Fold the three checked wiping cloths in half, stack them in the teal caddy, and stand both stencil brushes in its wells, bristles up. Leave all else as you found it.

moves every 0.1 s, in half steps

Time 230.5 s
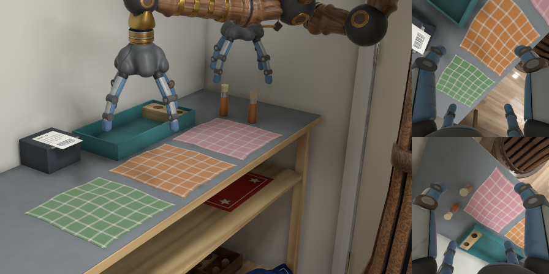C522 R531633714500600500433500426195t500390679i609500679m500609679r391500679e607581644 L465632606500600500567500574195t500610679i610500679m500390679r390500679e560569647

R503498500 L503498500
Li503500499r497500499
Li513500495r487500495
Li523500489r477500489
Li529500483r471500483
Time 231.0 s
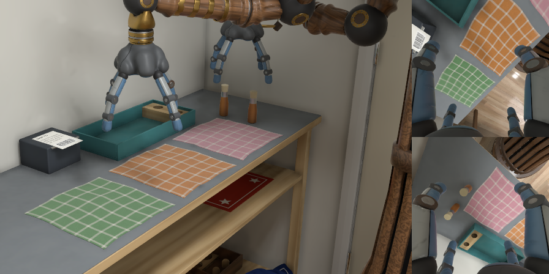C522 R531633713500600500433500426195t500390679i609500679m500609679r391500679e607581644 L464632606500600500567500574195t500610679i626500672m500390679r374500672e560569647

Li523500484r477500484
hold
Li507500494r493500494
hold
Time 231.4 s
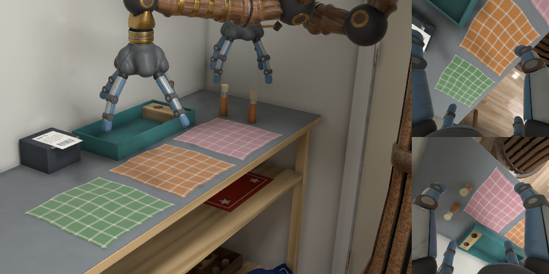C522 R531633713500600500433500426195t500390679i609500679m500609679r391500679e607581644 L464632606500600500567500574195t500610679i645500658m500390679r355500658e560569647

hold
Ri503500499r497500499
Ri513500494r487500494
Ri523500489r477500489
Ri526500486r474500486
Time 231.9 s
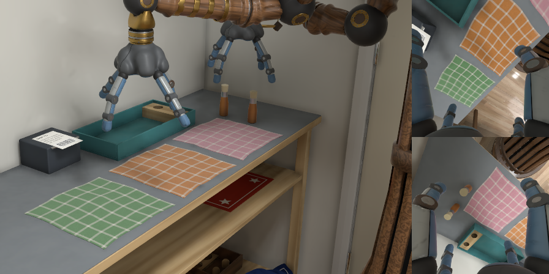C522 R531633713500600500433500426195t500390679i626500672m500609679r374500672e607581644 L464632606500600500567500574195t500610679i646500657m500390679r354500657e560569647

Ri522500486r478500486
Ri515500488r485500488
hold
Ri505500496r495500496
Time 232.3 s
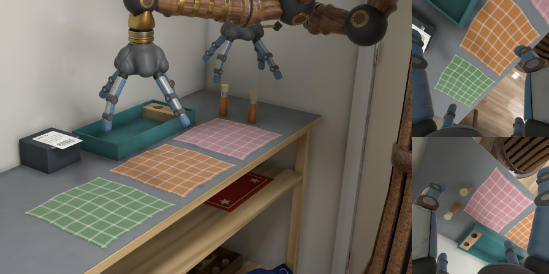C522 R531633713500600500433500426195t500390679i644500659m500609679r356500659e607581644 L464632606500600500567500574195t500610679i646500657m500390679r354500657e560569647

hold
B500503500
B498512500
B496523500
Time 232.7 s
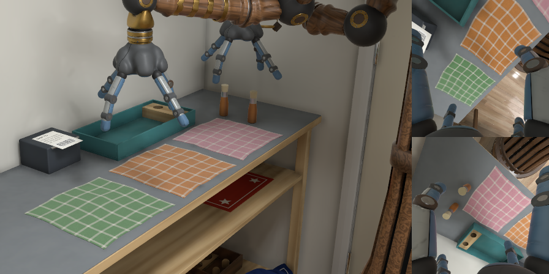C522 R530633712500600499433500426195t500390679i646500657m500609679r354500657e606581642 L463632604500600499567500574195t500610679i646500657m500390679r354500657e559569645

B495534500
B494543500
B493549500
B492553500
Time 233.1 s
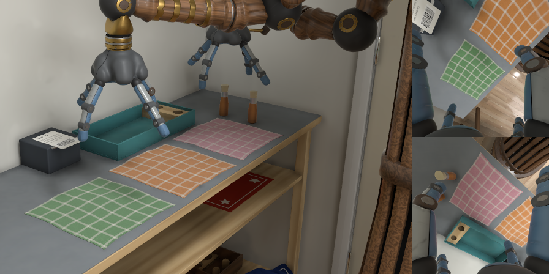C522 R518633694500600500433500426195t500390679i646500658m500609679r354500658e596581627 L452632587500600500567500574195t500610679i646500657m500390679r354500657e549569630

B492554500
B493552500
B493548501
B494542501
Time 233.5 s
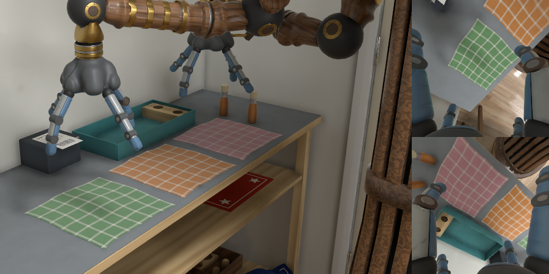C522 R506633675500600500433500426195t500390679i646500658m500609679r354500658e583581608 L439632568500600500567500574195t500610679i646500657m500390679r354500657e536569611

B495533500
B497523500
B498512500
hold
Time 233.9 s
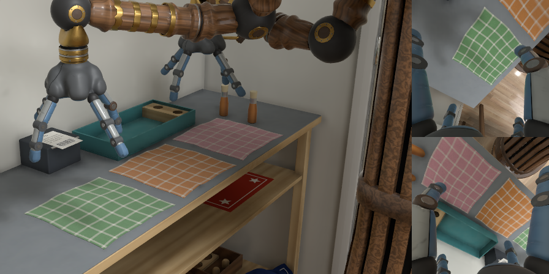C522 R501633668501600500433501426195t500390679i646500658m500609679r354500658e577581599 L434632560500600500567499574195t500610679i646500657m500390679r354500657e530569602

R506500503
hold
hold
hold
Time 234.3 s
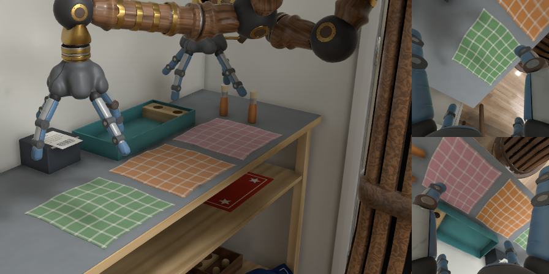C522 R501633669500600500433500426195t500390679i646500658m500609679r354500658e577581599 L435632561500600500567500574195t500610679i646500657m500390679r354500657e530569602

hold
hold
hold
hold
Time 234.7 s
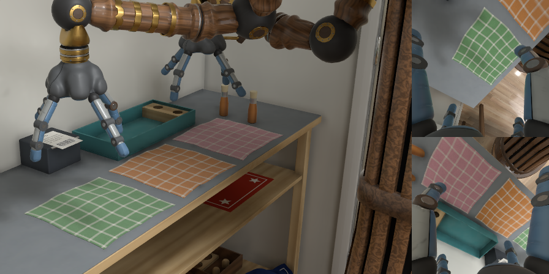C522 R501633668500600500433500426195t500390679i646500658m500609679r354500658e577581598 L434632561500600500567500574195t500610679i646500657m500390679r354500657e530569602

hold
Le489484518
Le483468532
R501498499 Le480462535
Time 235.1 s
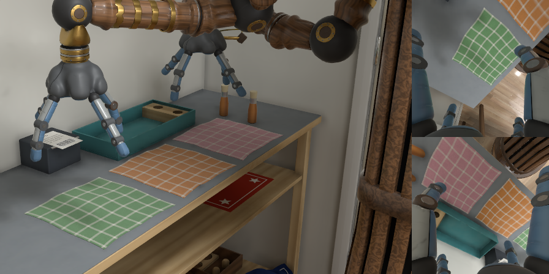C522 R501633668500600500433500426195t500390679i646500658m500609679r354500658e577581599 L434632561500600500567500574195t500610679i646500657m500390679r354500657e528566606

L503498500e482462533
Le480462532
Le479460533
Rt500502500m500499500 Lt500498500m500502500e479460530
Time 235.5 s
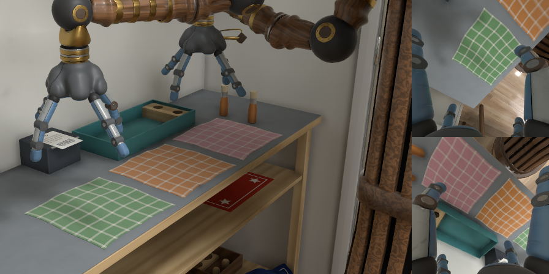C522 R501633668500600500433500426195t500390679i646500658m500609679r354500658e577581599 L434632561500600501567499574195t500610679i646500657m500390679r354500657e524557613

R506500503500504500500t500508500m500493500 L508498509500504500500t500493500m500507500
R511502509500512500500t500512500m500488500 L515500519500510500500t500488500m500512500e514492512
R516504515500520500500t500511500m500489500 L524504529497518500500t500489500m500511500e525488518
R518504519500526500500t500508500m500489500 L530504541499524499500t500491500m500511500e530476527
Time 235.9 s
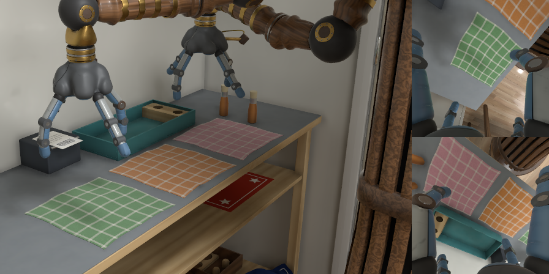C522 R503634671501600500425500434174t500403679i646500658m500597679r354500658e577581598 L438633566500600500574500567174t500597679i646500657m500403679r354500657e527553617

R522504523500530500500t500506500m500489500 L533506551500528500500t500494500m500511500e536474527
R523506525500534500500t500505500m500489500 L538508555500532500500t500495500m500511500e543480523
R523508525500536500500t500505500m500489500 L539508557499532499500t500495500m500511500e546484520
R523506525501534499500t500507500m500489500 L538506555499532499500t500493500m500511500e545484519
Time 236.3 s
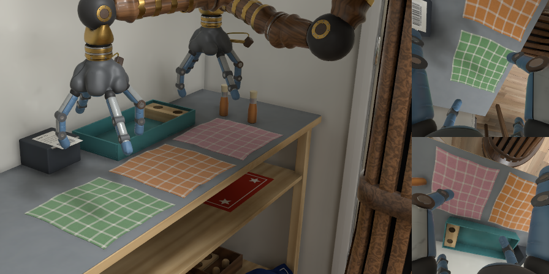C522 R507635675501600499412500453156t500409679i646500658m500585679r354500658e575580598 L444635576501600500587500550156t500591679i646500657m500415679r354500657e536549622

R523506525500534497500t500508500m500489500 L539508554501532499500t500492500m500511500e548492510
R523506525499536499500t500508500m500489500 L540508555501532499500t500492500m500512500e551500502
R522506526500534500500t500508500m500489500 L538508555499532499500t500492500m500512500
R522506526501534499500t500508500m500489500 L538508555499532499500t500492500m500512500e545494505
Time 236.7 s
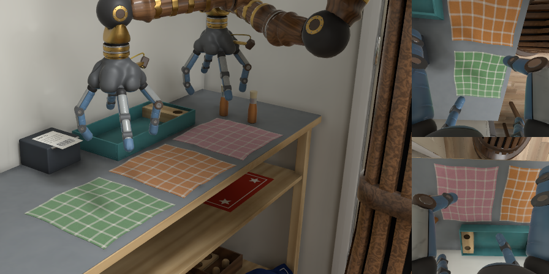C522 R512637682501600499402501481130t500421679i646500658m500571679r354500658e572578598 L454637590501600499597499524130t500579679i646500657m500430679r354500657e549548623

R523508525501534499500t500508500m500488500 L538508555501532499500t500492500m500512500e539488507
R523508525501534499500t500508500m500488500 L539508557501532499500t500492500m500512500e541492503
R523506525501534499500t500508500m500488500 L539508554500532497500t500492500m500512500e538486506
R522506523500536500500t500511500m500487500 L539508554501532499500t500489500m500512500e529474514
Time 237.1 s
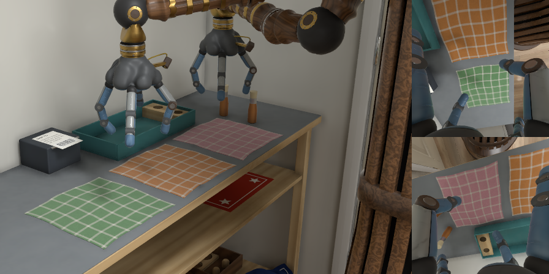C522 R517639688502600499400502508106t500431679i646500658m500557679r354500658e569576599 L462639602502600499600498499105t500569679i646500657m500444679r354500657e559545624

R522506523500536500500t500512500m500487500 L536508554501532499500t500488500m500513500e522456526
R523508525501534499500t500512500m500487500 L536508554500532500500t500488500m500513500e514446530
R522506526501534499500t500513500m500487500 L536506557500532500500t500487500m500513500e519454523
R522506523500534500500t500513500m500494500 L538506555499532499500t500487500m500506500e516456520
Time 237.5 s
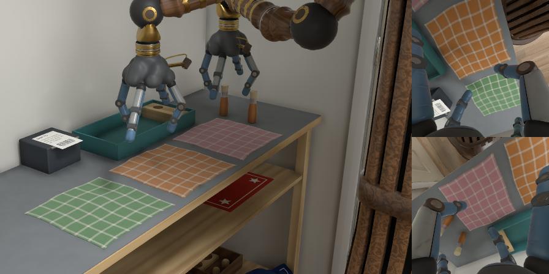C522 R521641694502600498406503535075t500447679i646500658m500541679r354500658e565574600 L470642615502600498596497474074t500553679i646500657m500459679r354500657e564536629

R522506523500534500500t500513499m500494499 L539508554499532499500t500487500m500506500e513454520
R522506523501534499500t500513499 L539508554501532499500t500487500e514456517
R522506523500534497500t500502499m500494498 L538506552501532499500t500497499m500506498r501500501e511462515
R522506523500536497500t500509496i497500502m500481493r503500502 L535506552499532499500t500489496i496500504m500518493r504500503e509464513
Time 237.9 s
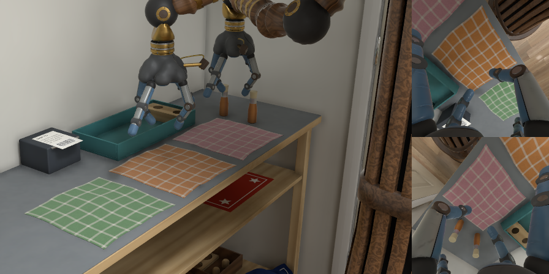C522 R526643699502600497417503555059t500459678i646500658m500537678r354500658e561571603 L477643625503600498588497453058t500541679i646500657m500463679r354500657e568526633

R520506522501536499500t500503500i500500499m500499500r500500499 L528506542500526500500t500496500i499500500m500499500r501500500e502470511
R516504518500534500500t500502501i501500499m500504502r499500499 L520504528500518500500t500491498i497500502m500508497r502500502e500476508
R515504513500534500500t500499503 L515502516500512500500t500501502i502500498m500491503r497500498e495482507
R514504512501534499500t500503499i500500501m500495498r500500501 L512500516501510499500m500494502e491482508
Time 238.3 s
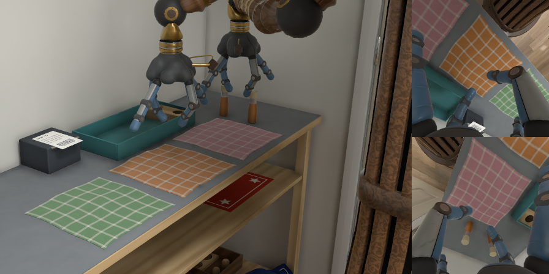C522 R530644704502600496438504578055t500461679i647500657m500536679r353500657e557568605 L482645633503600497579496439046t500535678i644500659m500469677r355500658e570520635

R516506518501530499500t500514494i493500506m500479490r507500506 L516502520500514500500e493478510
R523510525501524499500t500501500i499500500m500502500r501500500 L523504531500516500500e498480507
R531518534i502500498r498500498 L536506554500510500500e504476507
R538526541500504500500i503500497m500514506r497500497 L551508573500504500500e513478505
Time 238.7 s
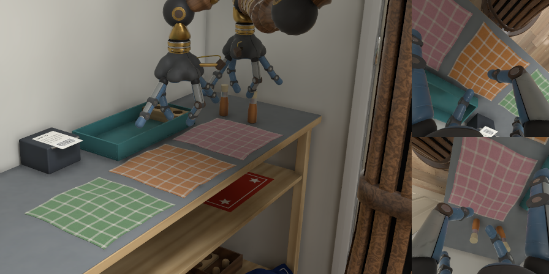C522 R535648710502600496450504586049t500464678i641500662m500533677r359500662e555567610 L488646643503600497574496432053t500536679i646500657m500464679r355500658e570515637

R530520529i503500497r497500497 L558508583e514476503
R514506509i505500496r495500496 L558510583e511486500
Ri508500492r492500492 L558510583e508488500
R499496496r492500493 L557508579e504494502
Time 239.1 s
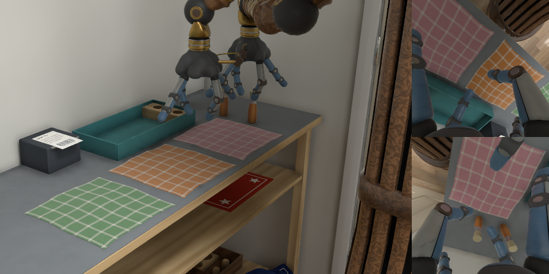C522 R538650713502600496450505586054t500463679i642500661m500537679r358500661e556568613 L501649662503600497573496432053t500536679i646500657m500464679r355500658e574511637

Ri505500496r495500496 L548506570e504502499
Ri503500497r496500496 L539506557e496504501
Ri504500496r499500499 L524504532e490496504
Ri501500499 L508500509
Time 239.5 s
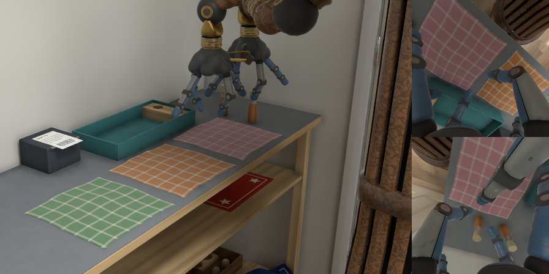C522 R538650713502600496450504586054t500463679i646500658m500537679r354500657e556569613 L509650672502600496573496432053t500536679i646500657m500464679r355500658e575510637

Ri501500499
hold
hold
hold
R502498496
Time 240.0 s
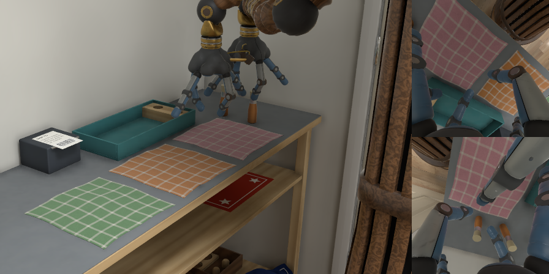C522 R538650713502600496450504586054t500463679i646500657m500537679r354500657e556569613 L508650672503600497573496432053t500536679i646500657m500464679r355500658e575509637

R500498494 L500496494
L500496494
hold
R500496497
hold
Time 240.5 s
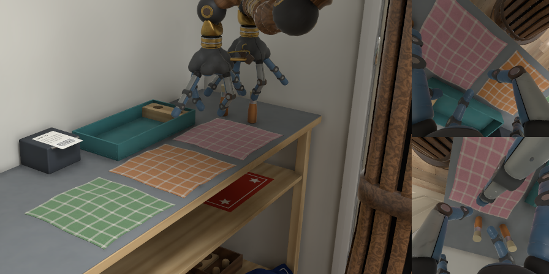C522 R538650713502600496450504586054t500463679i646500657m500537679r354500657e556569613 L508650672503600497573496432053t500536679i646500657m500464679r355500658e576509637

R502506496 L502508496
R503528492500498500500 L506530495
R502550490 L509552495500498500500
R502564493 L506566495e469552493
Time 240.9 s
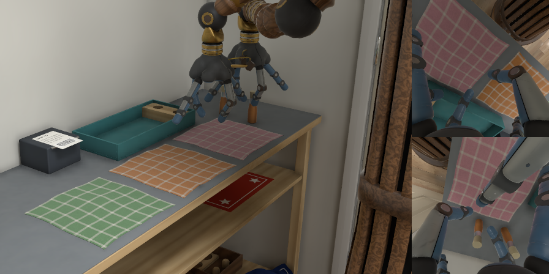C522 R538656712502600496449505586054t500463679i646500657m500537679r354500657e558570613 L509656671503600497574496433053t500536679i646500657m500464679r355500658e575514636

R502568496 L502570496e459544494
R500566497501500501500 L500566497e461544493
R499554496 L500554497
R502538496 L502538496
